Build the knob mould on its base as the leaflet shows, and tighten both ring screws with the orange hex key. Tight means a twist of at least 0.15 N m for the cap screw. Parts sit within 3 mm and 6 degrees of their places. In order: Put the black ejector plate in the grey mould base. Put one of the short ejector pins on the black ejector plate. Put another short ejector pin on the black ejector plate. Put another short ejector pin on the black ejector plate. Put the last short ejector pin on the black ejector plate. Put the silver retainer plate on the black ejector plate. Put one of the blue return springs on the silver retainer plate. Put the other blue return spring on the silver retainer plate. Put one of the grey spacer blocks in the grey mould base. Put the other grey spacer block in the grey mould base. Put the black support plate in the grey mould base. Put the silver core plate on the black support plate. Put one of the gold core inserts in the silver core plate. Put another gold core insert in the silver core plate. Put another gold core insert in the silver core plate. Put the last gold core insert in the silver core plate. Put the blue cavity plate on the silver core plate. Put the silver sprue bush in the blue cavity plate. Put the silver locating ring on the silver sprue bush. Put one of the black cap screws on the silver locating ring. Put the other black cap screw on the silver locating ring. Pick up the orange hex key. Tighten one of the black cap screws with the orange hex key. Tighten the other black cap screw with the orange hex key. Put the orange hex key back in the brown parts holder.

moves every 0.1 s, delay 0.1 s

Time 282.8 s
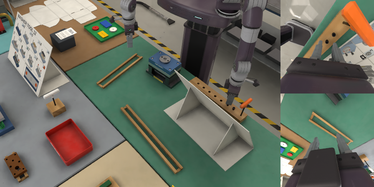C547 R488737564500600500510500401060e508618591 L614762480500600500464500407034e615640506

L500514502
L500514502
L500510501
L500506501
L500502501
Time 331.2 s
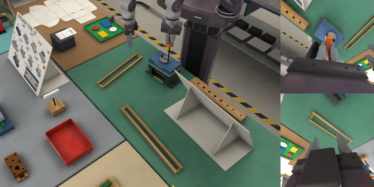C547 R487737564500600500510500401060e508618591 L540719538500600500406500534015e577606556

L501500500500518501500
L501500500500518501500
L501500500499517500500
L501500501499518500500
L501500500499517500500
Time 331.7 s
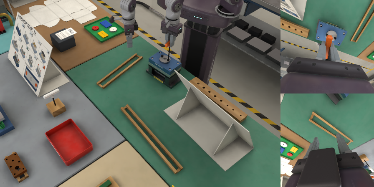C547 R487737564500600500510500401060e508618591 L540719538500600501422500563015e577606556

L501500500500510500500
hold
hold
L501500500499500501500
hold
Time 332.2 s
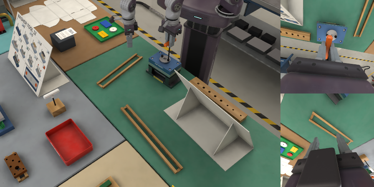C547 R487737564500600500510500401060e508618591 L540719538500600501434500575015e577606556

hold
L500496500
L501492500500496500500
L501492500499478500500
L502495500499459500500
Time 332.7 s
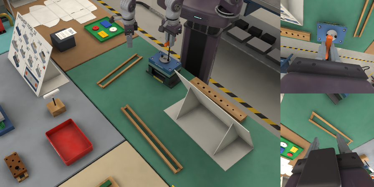C547 R487737564500600500510500401060e508618591 L540718538500600501432500573015e578606557

L502499501500450500500
L501500500500448500500
L501500500500448500500
L501500501500448500500
L502499501500448500500
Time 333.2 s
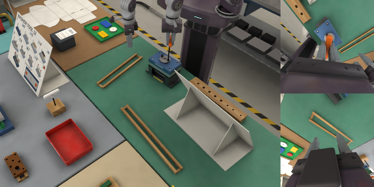C547 R487737564500600500510500401060e508618591 L540718538500600500400500493015e578605557

L502499501500448500500
L502499501500448500500
L502499501500448500500
L501499502500448500500
L501499502500448500500
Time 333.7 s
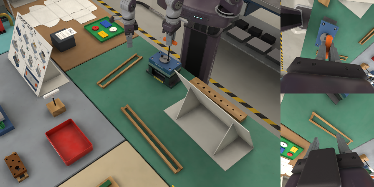C547 R487737564500600500510500401060e508618591 L540718538500600500451500413015e578605557

L501499501501448500500
L501499501501448500500
L501499501500448500500
L501499502500448500500
L501499502500447500500
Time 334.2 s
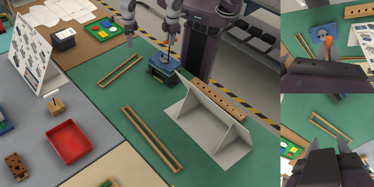C547 R487737564500600500510500401060e508618591 L540717538500600500545500411015e578605557

L501499502500447500500
L500499501500448500500
L500499501500448501500
L500499501500447501500
L501499501500448500500
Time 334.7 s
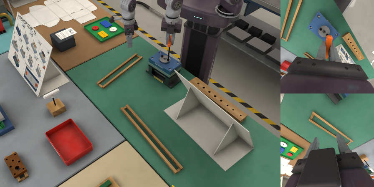C547 R487737564500600500510500401060e508618591 L540717539500600500599500489015e578605557

L501499500500448500500
L500499500500448500500
L500499500500448500500
L500499500500450500500
L501499500500461500500
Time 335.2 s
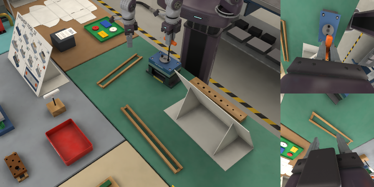C547 R487737564500600500510500401060e508618591 L540717538500600500557500582015e578605557

L501499500499475500500
L501499500499486500500
L501499500500494500500
hold
hold
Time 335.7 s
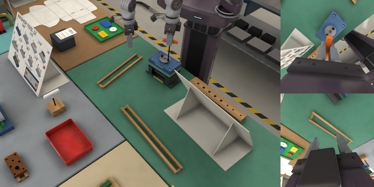C547 R487737564500600500510500401060e508618591 L540717538500600500525500597015e578605557

hold
L502500501500499500500
L502501502
L502503501
L502505501500504500500
L502503501500523500500
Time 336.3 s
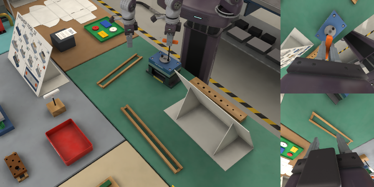C547 R487737564500600500510500401060e508618591 L540719538500600500525500597015e577606557

L502501501500543500500
L502500501500552500500
L502500501500553500500
L501500501500554500500
L501500501500554499500
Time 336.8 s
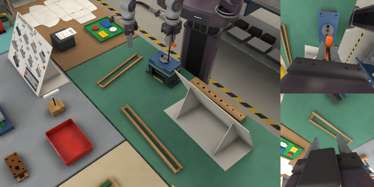C547 R487737564500600500510500401060e508618591 L540719539500600500583500556015e577606557

L501500500500554500500
L502501500500554500500
L501501500500554500500
L501501500500554500500
L501501500500554500500
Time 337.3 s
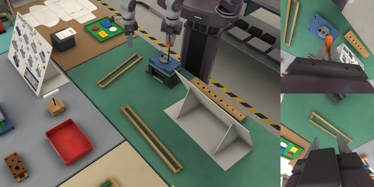C547 R487737564500600500510500401060e508618591 L540719539500600500591500458015e577606557

L501501501500554500500
L501501501499554501500
L502501500500554501500
L501501500500554500500
L500501500500554500500
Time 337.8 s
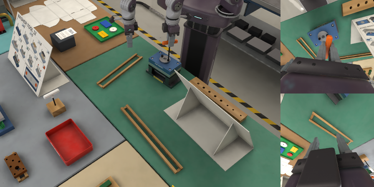C547 R487737564500600500510500401060e508618591 L540719538500600500512500401015e577606557

L500501500500554500500
L501501500500554501500
L501501500500554501500
L500500500500554501500
Re500500501 L500500500500554500500e496498498
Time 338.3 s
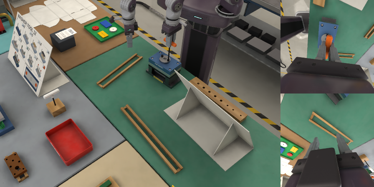C547 R487737564500600500510500401060e508618591 L540720538500600500421500438015e577606557

L500500501500554500500
L500500501500554501500
L500500501500554501500
L500500501500554501500
L500500501500550501500
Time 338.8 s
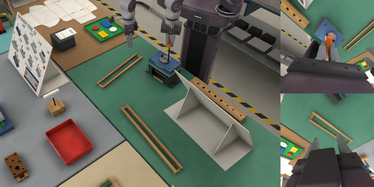C547 R487737564500600500510500401060e508618591 L540720538501600500410500545015e576606556

L501500500500531500500
L501500500
hold
hold
L501496500500500501500
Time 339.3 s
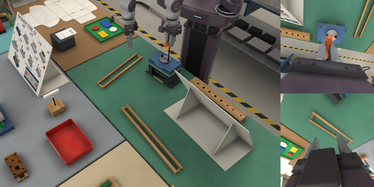C547 R487737564500600500510500401060e508618591 L540720538501600500433500574015e576606556

L501492500500496501500
L501491500500478500500
L501493501499459500500
L502499501499450500500
L501500500500448500500
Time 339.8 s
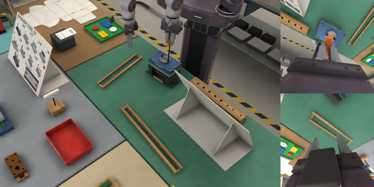C547 R487737564500600500510500401060e508618591 L540717538500600500409500541015e578604557

L501499500500448500500
L501499500500448500500
L502500501500448500500
L502500501500448500500
L501499501500448500500
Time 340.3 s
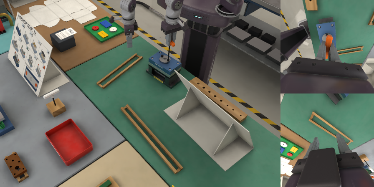C547 R487737564500600500510500401060e508618591 L540718538500600500416500446015e578604557

L501499501500448500500
L501499501500448500500
L501499501500448500500
L501499501500448500500
L502499501501448500500
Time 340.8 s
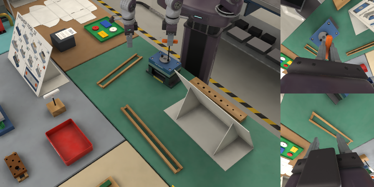C547 R487737564500600500510500401060e508618591 L540718538500600500498500400015e577605557

L502499502500447501500
L501499502500447500500
L501499501500448500500
L501500501500448500500
L500500501500447500500
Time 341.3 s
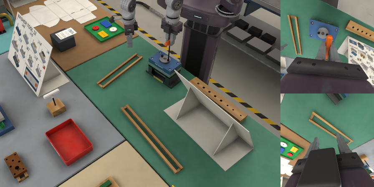C547 R487737564500600500510500401060e508618591 L540718538500600500582500443015e578604557

L500499501500448501500
L500499501500448501500
L501499501500448500500
L501499501500448500500
L500499501500448500500
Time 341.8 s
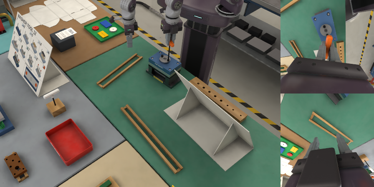C547 R487737564500600500510500401060e508618591 L540718539500600500593500537015e577605557

L500499500500447500500
L501499500500450500500
L502499500500462500500
L501499500499475500500
L501499500499486500500
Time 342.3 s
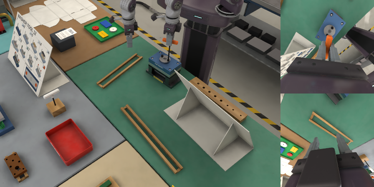C547 R487737564500600500510500401060e508618591 L540718538500600500530500595015e577605557

L501499501500494500500
L502499501500498500500
hold
hold
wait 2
L501501500
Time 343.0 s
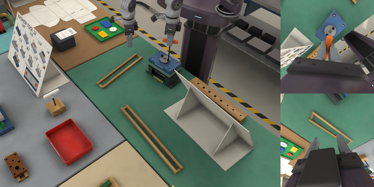C547 R487737564500600500510500401060e508618591 L540718538500600500524500597015e577605557

L501504500
L502505501
L502503501
hold
hold
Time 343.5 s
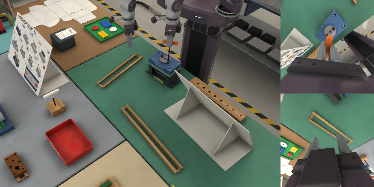C547 R487737564500600500510500401060e508618591 L540720538500600500524500597015e577605557

L502499501500522500500
L501499501500544500500
L501499501500552499500
L501499501500553499500
L502499500500553500500
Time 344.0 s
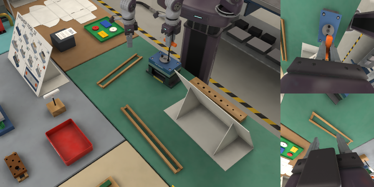C547 R487737564500600500510500401060e508618591 L540720539500600500576500565015e576606557

L502500500500552500500
L501500501500552500500
L501500501500553500500
L501500500500553500500
L501500500500552500500
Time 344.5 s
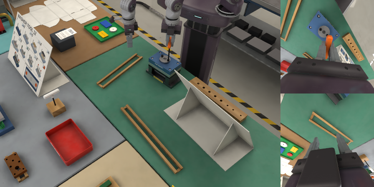C547 R487737564500600500510500401060e508618591 L540720539500600500596500471015e576606557

L501500500500552500500
L501500501500553500500
L501500501500553501500
L501500501500553501500
L501500500500553500500
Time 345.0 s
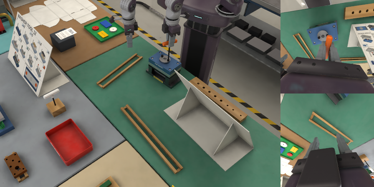C547 R487737564500600500510500401060e508618591 L540720538500600500528500404015e576606557

L500500500500553500500
L501500501500552500500
L501500501500552501500
L501500501500553501500
L500500501501550500500
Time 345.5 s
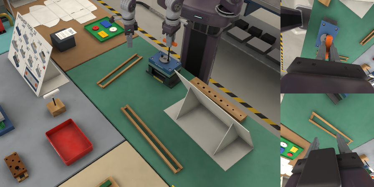C547 R487737564500600500510500401060e508618591 L540720538500600500434500425015e576606557

L500500501500538500500
L500500501500524501500
L500500501501518501500
L500500501501516500500
L500500501500516500500
